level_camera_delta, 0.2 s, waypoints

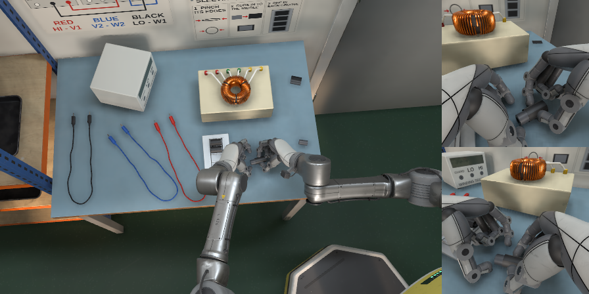R 102 1371 384, -56 82 -14, -24 0 97, 6, tips 17 35 123, 18 66 124, 7 47 78, -11 43 70. L 72 1377 387, 56 83 1, 3 0 -100, 26, tips 15 -21 122, 17 -80 124, 7 -47 80, -11 -43 71. Base. Camera 1382, -2 95 30, 100 2 0

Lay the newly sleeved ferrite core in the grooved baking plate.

R500501500500500500497t500502500i500498500m500500500r500500499 L498499513500524500501t500500500i500500500m499500500r500500499 B500500500
